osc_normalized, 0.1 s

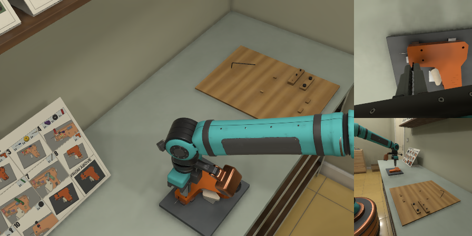R 492 385 75, 0 1 -100, 47 -88 -1, 5. Camera -65 717 1060, 60 -34 -73, -53 -85 -4

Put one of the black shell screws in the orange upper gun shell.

[0.000, 0.000, -0.011, 0.006, 0.003, 0.000, 1.00]
